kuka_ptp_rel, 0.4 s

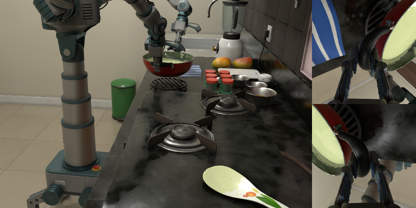R joints -55 140 39 119 125 -29 55, 418 -105 51, 1 50 -87, -16 -85 -49, 21. L joints -60 129 42 98 139 -57 13, 470 237 57, -14 -48 -87, -7 -87 49, 21. Torso joints 380. Base. Camera 562 -1377 392, -11 92 -37, 99 12 1

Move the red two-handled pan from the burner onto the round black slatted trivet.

R: PTP_REL {A1 -3.24, A2 1.44, A3 -1.54, A4 -0.87, A5 -2.13, A6 3.54, A7 0.04}
R: GRIP(0.0)
L: PTP_REL {A1 -3.33, A2 0.49, A3 -0.32, A4 -0.63, A5 -0.60, A6 2.74, A7 -1.46}
L: GRIP(0.0)
